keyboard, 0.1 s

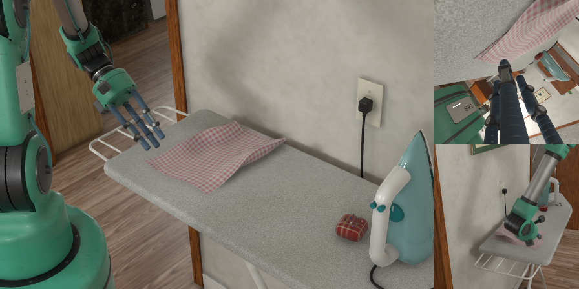R -211 901 1413, 57 58 -58, 72 -1 69, 36. Camera 1845, -3 55 84, 100 6 0

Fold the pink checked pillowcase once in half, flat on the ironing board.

> d1 r10 w11 i3 e1 j1
